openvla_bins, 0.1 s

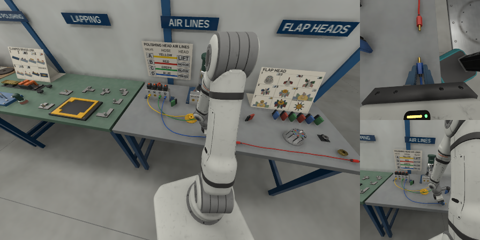R 219 109 766, 47 64 61, -15 74 -66, 16. Base. Head -15 48. Camera 665, 0 -67 -74

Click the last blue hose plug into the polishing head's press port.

127 121 126 128 121 120 1 128 128 128 128 128
